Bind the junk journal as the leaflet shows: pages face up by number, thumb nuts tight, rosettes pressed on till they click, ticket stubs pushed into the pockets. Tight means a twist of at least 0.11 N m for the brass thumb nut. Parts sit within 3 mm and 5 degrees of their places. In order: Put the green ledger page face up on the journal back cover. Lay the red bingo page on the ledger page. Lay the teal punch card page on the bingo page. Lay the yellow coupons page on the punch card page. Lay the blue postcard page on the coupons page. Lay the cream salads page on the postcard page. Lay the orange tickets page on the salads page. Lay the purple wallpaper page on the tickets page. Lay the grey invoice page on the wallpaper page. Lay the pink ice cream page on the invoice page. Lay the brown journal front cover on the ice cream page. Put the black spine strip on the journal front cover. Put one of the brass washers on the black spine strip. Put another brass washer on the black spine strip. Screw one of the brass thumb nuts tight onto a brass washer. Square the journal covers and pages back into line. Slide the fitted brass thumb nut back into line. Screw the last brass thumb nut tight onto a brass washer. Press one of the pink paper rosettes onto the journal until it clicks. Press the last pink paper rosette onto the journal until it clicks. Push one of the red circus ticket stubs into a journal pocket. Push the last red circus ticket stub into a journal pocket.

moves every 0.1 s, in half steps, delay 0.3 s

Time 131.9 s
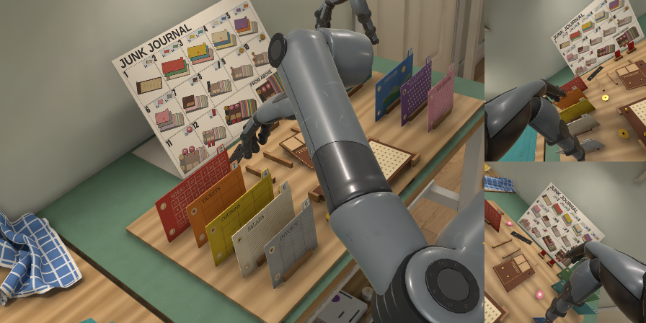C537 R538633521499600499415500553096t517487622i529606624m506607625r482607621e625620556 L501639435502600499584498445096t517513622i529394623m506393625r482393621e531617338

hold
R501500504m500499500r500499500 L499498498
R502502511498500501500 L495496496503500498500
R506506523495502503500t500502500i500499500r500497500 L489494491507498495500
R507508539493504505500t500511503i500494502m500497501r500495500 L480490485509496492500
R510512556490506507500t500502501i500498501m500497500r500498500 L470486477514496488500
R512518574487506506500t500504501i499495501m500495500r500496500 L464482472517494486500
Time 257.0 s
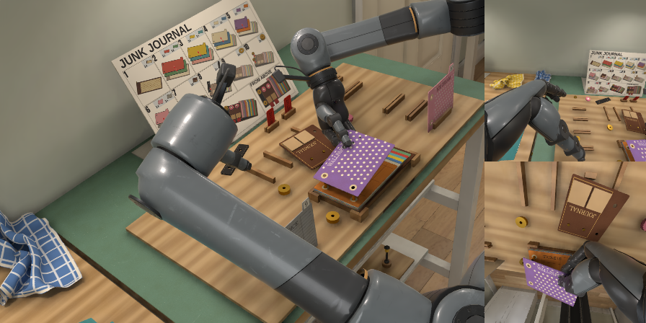C537 R531673479530521407507597524000t517540623i524552625m506551624r487549621e603632527 L470624412536579550589487456096t517513622i529394623m506393625r482393621e538631338

hold
R503500501
R503502501501500502500
hold
R501504502
R501508502
R500508500502500499500t506535481i498473485m500494497
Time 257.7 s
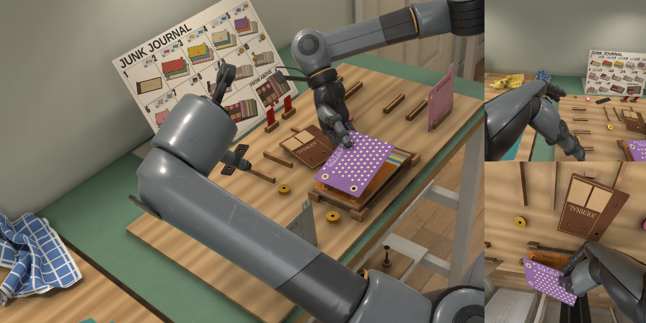C537 R531673479530522407506597524000t517540623i524552625m506551624r487549621e603632527 L470624412536579550589487456096t517513622i529394623m506393625r482393621e538631338

R499506498503500498500
R499502498505500497500
R499500498505500497500
R500500500503500498500
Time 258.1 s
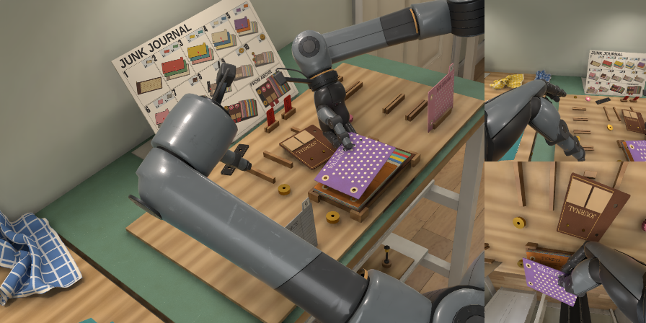C537 R531675479530522407506597525000t517540623i524551625m506551624r487549621e603632527 L470624412536579550589487456096t517513622i529394623m506393625r482393621e538631338

R500500500503500498500
hold
hold
hold
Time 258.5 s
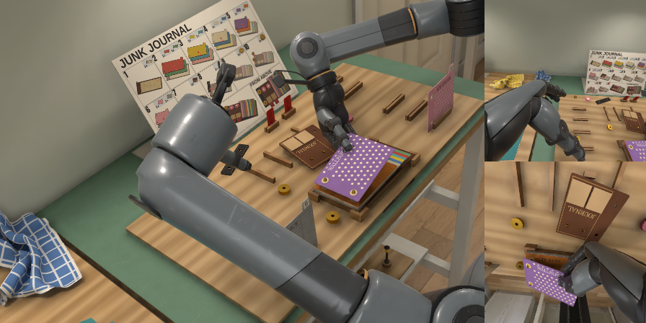C537 R531675479531524408509596528000t517540623i524551625m506551624r487549621e602631526 L470624412536579550589487456096t517513622i529394623m506393625r482393621e538631338

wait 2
Rt503519493i499486494m500497499r500497498
R502498499t501500500i500499500m500499500r500499500
R501496502t500499500i500501500m500501500r500501500
R499496506t500499500i500501500m500502500r500502500
R496494512t500502499m500500499r500501500
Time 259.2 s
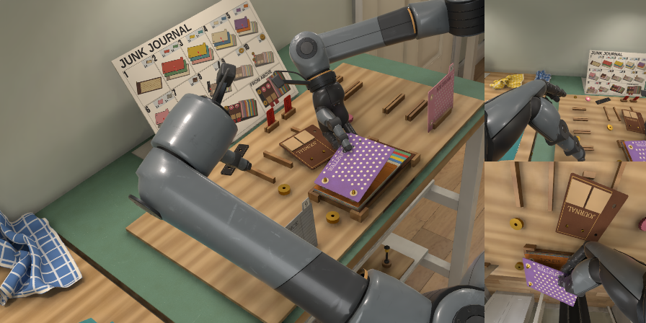C537 R531675479531525408509595529000t517539623i524552625m506551624r487549620e602631526 L470624412536579550589487456096t517513622i529394623m506393625r482393621e538631338

R494494519t500502499i500503500m500501500r500501500
R493492525t500496499i501511499m500507500r500505499
R490492528t500495499i501514499m500508500r499509500
R490492528t499495500r499509500
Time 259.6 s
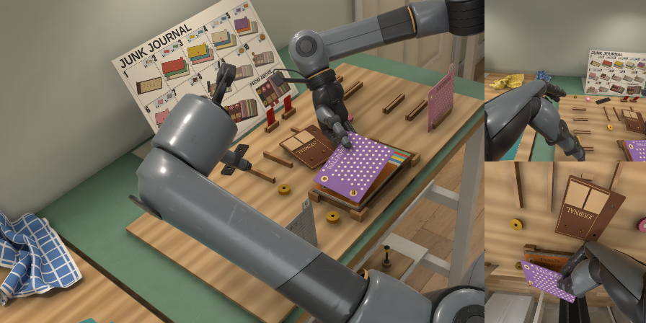C537 R530674481531525408509595529000t517536624i524551625m506552624r487551621e602630526 L470624412536579550589487456096t517513622i529394623m506393625r482393621e538631338

R489490527t500499501i500503500
R491490526t500501501r500502500
R491492526i500497500
R493494522i500498500
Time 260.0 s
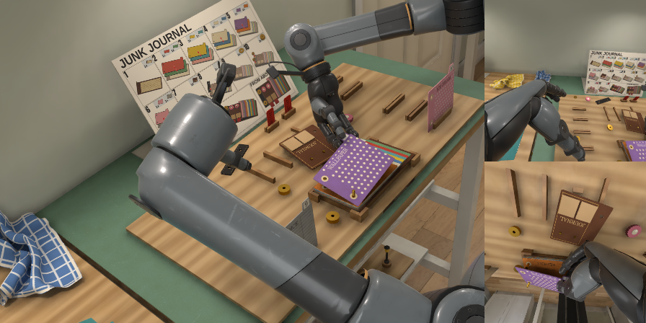C537 R528672487531525408509595529014t517531623i525564624m506560624r486560621e600629524 L470624412536579550589487456096t517513622i529394623m506393625r482393621e538631338

R495496513t500501500
R497498507
hold
hold
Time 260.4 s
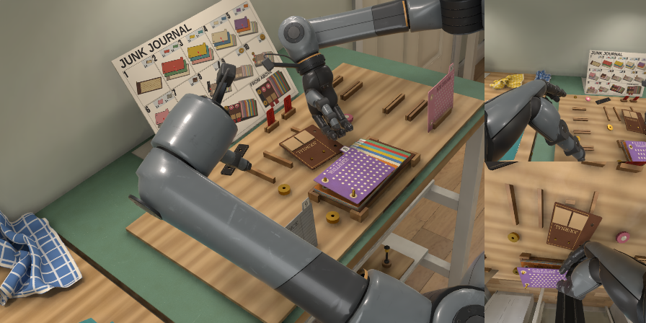C537 R527671492531525408509595529011t517533624i525561625m506560624r486561621e598628522 L470624412536579550589487456096t517513622i529394623m506393625r482393621e538631338

hold
R500494500
R501486502502500503500t500498500i500502500m500502501r500501500
R501472502506498508500
R498460501508498512500t500497500i500503500m500503500r500502500
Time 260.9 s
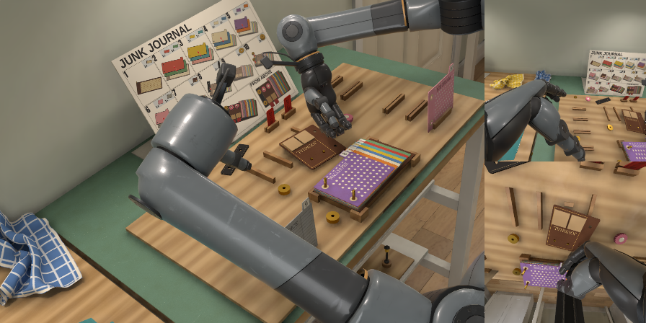C537 R526671492531525408509595529010t517533624i525560625m506560624r486561621e598628522 L470624412536579550589487456096t517513622i529394623m506393625r482393621e538631338

R496448498510498515500t500497500m500503500r500503500
R494442495512496518500i500502500
R493446486515494521500t500497500i500502500m500502500r500503500
R491458472517496525500i500502500m500502500e516460516 Le500502500
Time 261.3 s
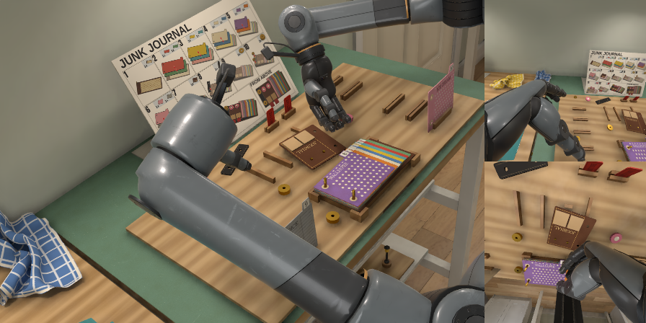C537 R526664493530531410502594533015t517531624i525563625m506563625r486562621e600623526 L470624412536579550589487456096t517513622i529394623m506393625r482393621e538631338

R488472457518496526500i500502500m500502500r500502500
R485484447518494526500t500498500i500502500m500502500
R481490438518494529500t500499500
R480494436518494529500t500498500i500501500m500501500r500501500
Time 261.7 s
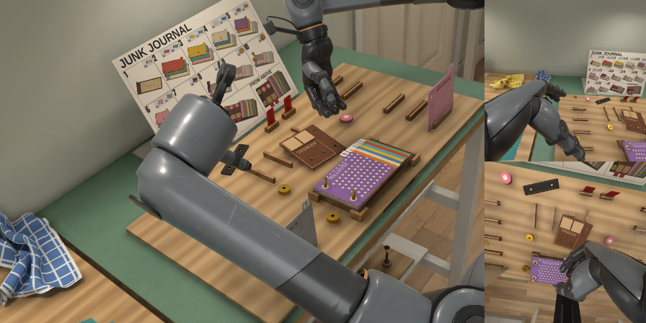C537 R523654487525548416483587545021t517528624i525565625m506566625r486566621e603615529 L470624412536579550589487456096t517513622i529394623m506393625r482393621e538631338

R482498435519496528500t500499500i500501500m500501500
R484498434520496530500t500499500i500501500m500501500r500502500
R484498434520494530500t500499500i500501500
R484496434520494530500i500501500m500501500
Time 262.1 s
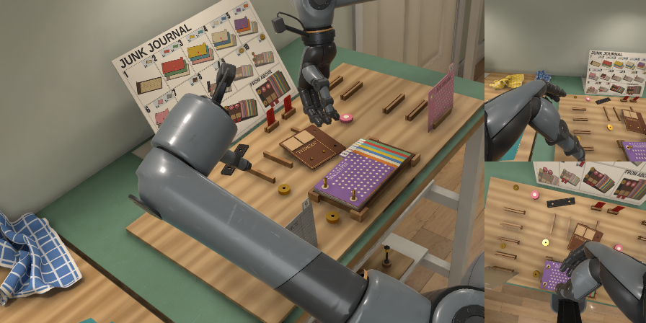C537 R519653475519562424465577554024t517526624i525567625m506567625r486567621e603610528 L470624412536579550589487456096t517513622i529394623m506393625r482393621e538631338

R482498432519496528500t500499500i500501500
R482498432519496528500t500499500i500501500m500501500r500501500
R482500432520494530500t500499500i500501500m500501500
R484500434519494531500t500498500i500501500m500501500r500501500
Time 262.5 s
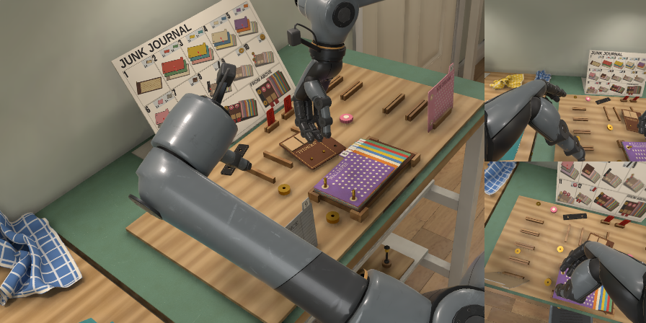C537 R514653460504577437446555564026t517526624i525568625m506568625r485569621e599605524 L470624412536579550589487456096t517513622i529394623m506393625r482393621e538631338

R485500435518494529500i500501500m500501500
R485500435519496528500i500501500m500501500r500501500
R485502440519496528500
R486508444517496525500
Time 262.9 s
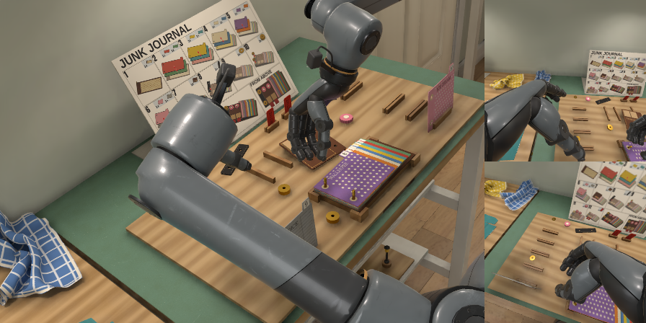C537 R510653447491584447435535567028t517524624i526569625m506569625r485570621e594600517 L470624412536579550589487456096t517513622i529394623m506393625r482393621e538631338

R488516455514496520500
R492524467510498515500t500502500i500499500m500499500r500499500
R494530477506498508500t500501500
R494534485502500503500r500498500
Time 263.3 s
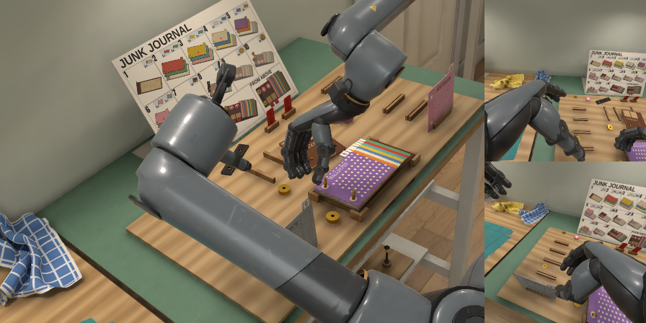C537 R506655434475588459427511568030t517524624i526570625m506570625r485570621e589596506 L470624412536579550589487456096t517513622i529394623m506393625r482393621e538631338

R492534488t500504499i500497499m500498499
R492532488t500501500i500499500m500499500r500498500
R492530488t500505499i500497499m500498499
R493528490t500500501i500499500m500499500
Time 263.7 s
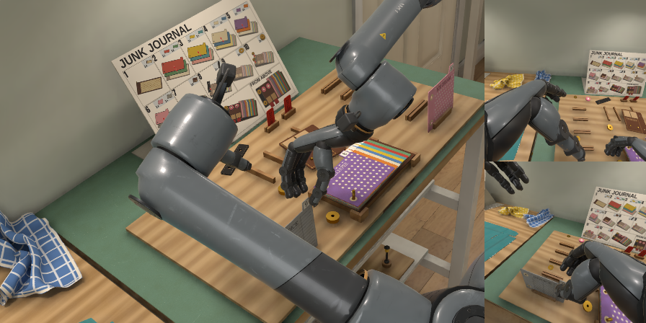C537 R505661430472588461427507568028t517525624i526569625m506569625r485569621e586598502 L470624412536579550589487456096t517513622i529394623m506393625r482393621e538631338

R493524490t500503500i500498500
R494518492t501510497i500495499m500497499
R497512495t500499500i500500501m500499500
R499506498
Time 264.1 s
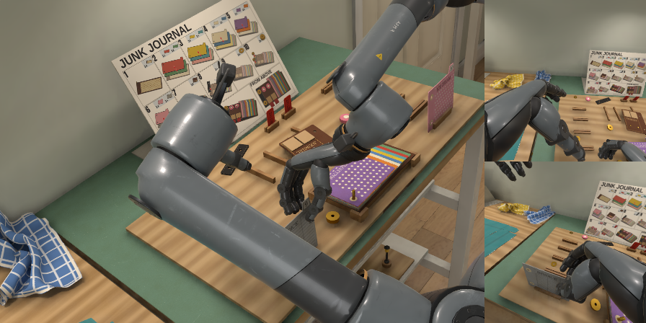C537 R503668428472588461427507568023t517528623i525566624m506567624r486567621e584602498 L470624412536579550589487456096t517513622i529394623m506393625r482393621e538631338

Ri500503501m500501501
hold
Rt500502500i500496499m500498500r500498500
Rt500505500i499494500m500495500r500496500
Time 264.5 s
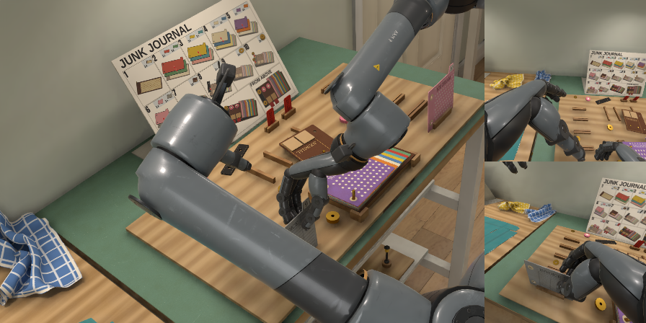C537 R502670427472588461427507568021t517528623i525566625m506566624r486567621e584603497 L470624412536579550589487456096t517513622i529394623m506393625r482393621e538631338

Rr500496500
Rt500504500i500496500m500495500r500496500
Rt500504500i499494500m500495500r500496500
Rt500504500m500495500r500496500
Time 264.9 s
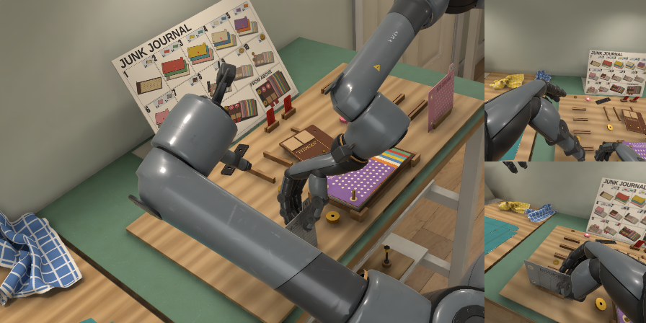C537 R502670427472588461427507568013t517531623i525561625m506562624r486564621e584603497 L470624412536579550589487456096t517513622i529394623m506393625r482393621e538631338

Rt500504500i499494500m500495500r500496500
Rt500504500i499494500m500495500r500496500
Rt500504500m500495500r500496500
Rt500504500m500496500r500496500
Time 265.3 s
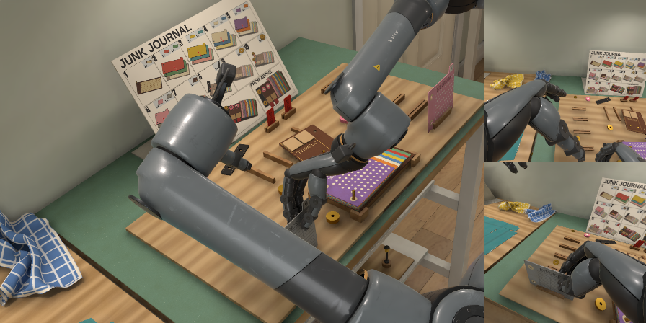C537 R502670427472588461427507568004t517535624i524556625m506557625r486559621e584603497 L470624412536579550589487456096t517513622i529394623m506393625r482393621e538631338

Rt501507498i499494498m500499499r501493500
Rt503522491i499486494m500495497r501492500
Rt505534482i498478489m500491494
Rt506537478i498476487m500490494r501494497
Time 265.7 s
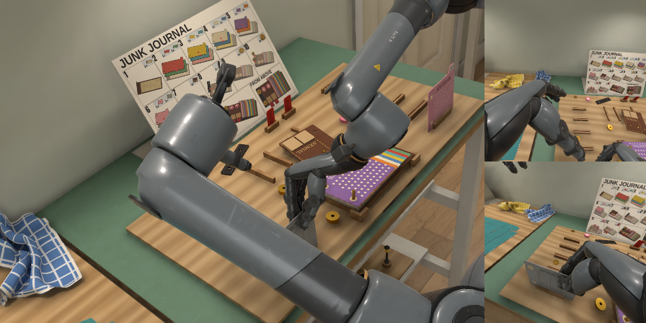C537 R502670427472588461427507568000t517538624i524552625m506553625r487553621e584603497 L470624412536579550589487456096t517513622i529394623m506393625r482393621e538631338

R502500499t506537478i498475487m500489494r501492496
Rt506536479
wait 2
R500498500
R500494500500500500500
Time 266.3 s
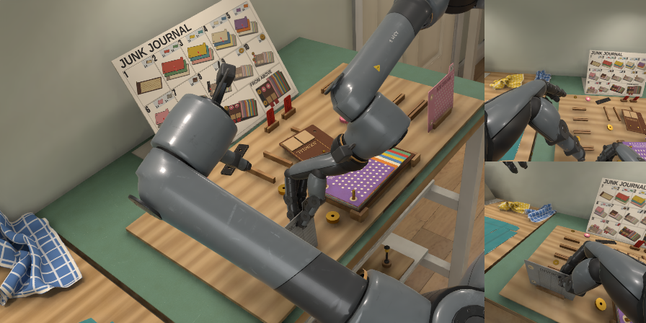C537 R502670427471588461427506568000t516540623i524551625m506552624r487552622e584603497 L470624412536579550589487456096t517513622i529394623m506393625r482393621e538631338

R500486500
R503476501
R503466501
R501458502
R505456507498500497500m500491496
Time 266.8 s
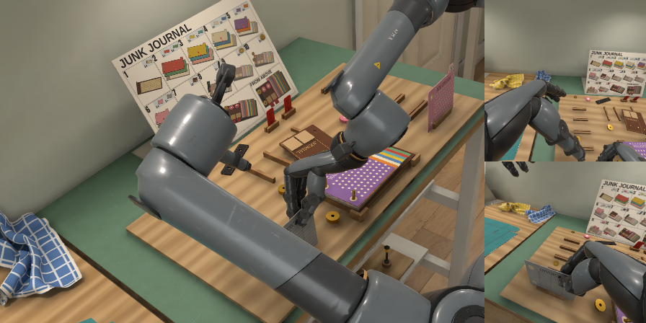C537 R502667427471588461427506568000t516540623i524551625m506552624r487552621e584601498 L470624412536579550589487456096t517513622i529394623m506393625r482393621e538631338

R511458512494502492500
R516464520489502488500
R523470526487502485500
R528480534485502479500
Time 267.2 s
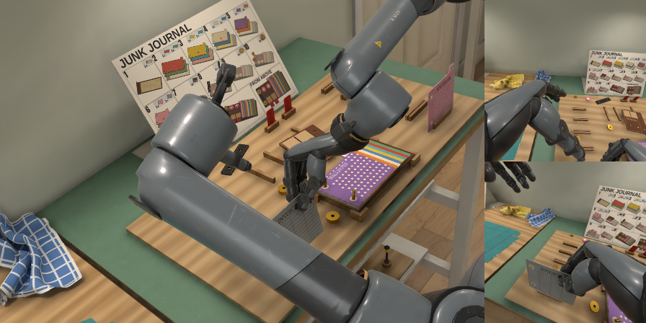C537 R503658428474588460427509568000t516540623i524552625m506551624r487550621e586598500 L470624412536579550589487456096t517513622i529394623m506393625r482393621e538631338

R530488540483502475500
R529494543480504475500
R526498545480504475500
R522500546481504472500
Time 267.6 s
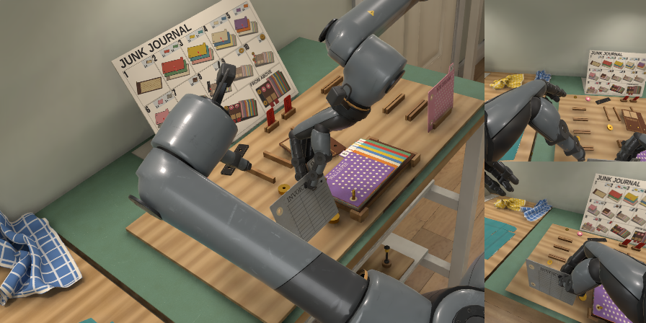C537 R509654434485586450431527567000t516540623i524552625m506551624r487550621e590599509 L470624412536579550589487456096t517513622i529394623m506393625r482393621e538631338

R518504548481504472500
R517506549478504471500
R513508551478504471500
R511510551480504470500
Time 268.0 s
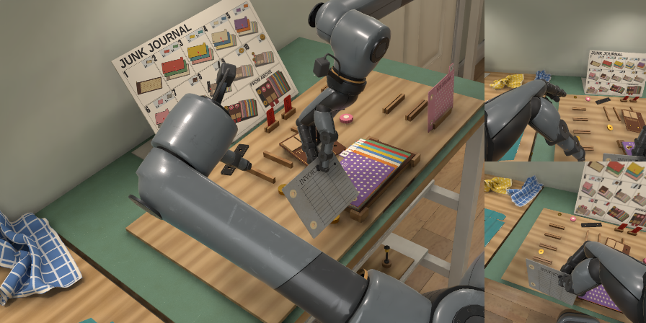C537 R515653444500579439441550564000t516540623i524552625m506551624r487550621e595604518 L470624412536579550589487456096t517513622i529394623m506393625r482393621e538631338

R511510551480504470500
R512510550478504471500
R512510550478504471500
R511510551479504473500
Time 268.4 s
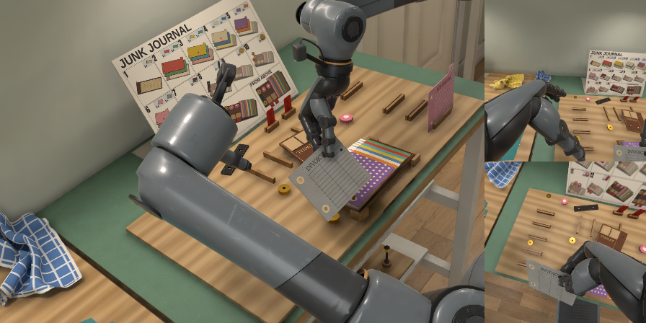C537 R518655454514566426457571556000t516540623i524552625m506551624r487550621e598611524 L470624412536579550589487456096t517513622i529394623m506393625r482393621e538631338

R512510550481504472500
R514510549480502470500t507536480i498474486
R514512549478504471500
R513512547479504473500
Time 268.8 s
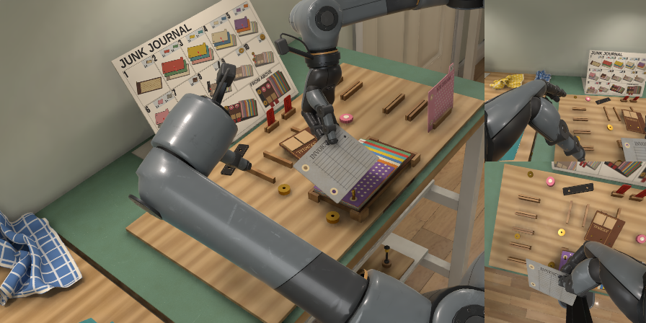C537 R522657465523550417475586544000t516540623i524552625m506551624r487550621e600617526 L470624412536579550589487456096t517513622i529394623m506393625r482393621e538631338

R514514546481504472500
R515520536483502475500
R514526527486502480500
R513532513491502487500
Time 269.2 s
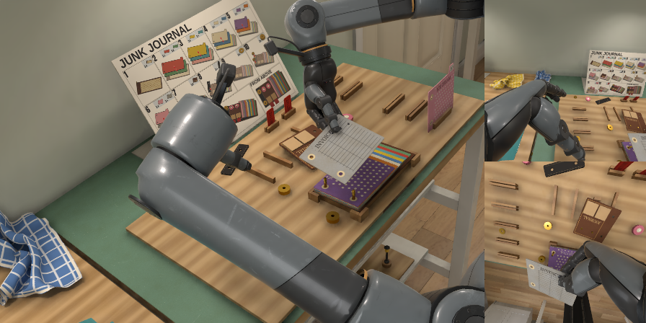C537 R525659475529530409495595530000t517540623i524552625m506551624r487550621e600623526 L470624412536579550589487456096t517513622i529394623m506393625r482393621e538631338

R513536505495502493500
R511538498498500497500
R508534494
R507528495
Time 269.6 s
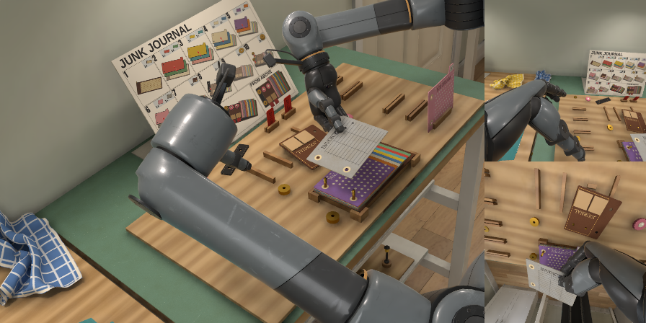C537 R528665478530520407506597523000t517540623i524552625m506551624r487550621e600628525 L470624412536579550589487456096t517513622i529394623m506393625r482393621e538631338

R503518498
R500510500
R500506500
Rr500493496
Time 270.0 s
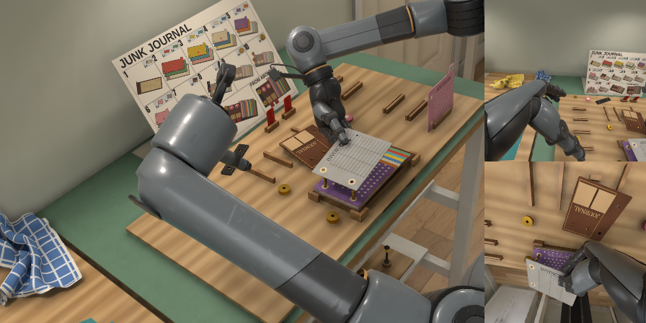C537 R529671478531519407507597523000t517540623i524552625m506551624r487550621e601631525 L470624412536579550589487456096t517513622i529394623m506393625r482393621e538631338

hold
hold
hold
R500502500503500501500
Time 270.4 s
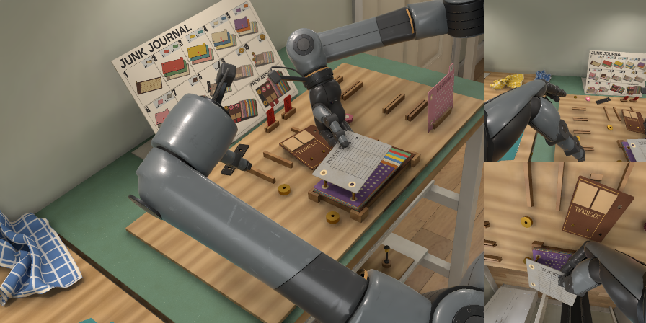C537 R529672478531520407507597523000t517540623i524552625m506551624r487549620e601631525 L470624412536579550589487456096t517513622i529394623m506393625r482393621e538631338

R502506499504498499500
R502506499506498498500
R502506499504498499500m500492496r500495497
R502504499503498501500
